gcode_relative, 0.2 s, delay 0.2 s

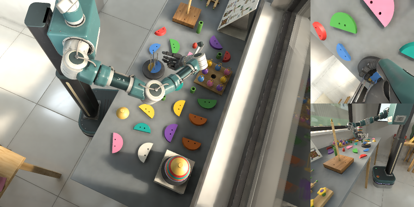R 435 97 937, -95 31 -4, 9 16 -98, 58, tips 15 10 125, 24 83 126, 6 83 125, -10 41 65, -21 39 59. Base. Camera 384 -652 2061, 1 38 -93, 100 6 4

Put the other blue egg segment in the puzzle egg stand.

G91 G1 X-3.4 Y8.0 Z13.7 A5.2 B-2.9 C5.4 S57.7
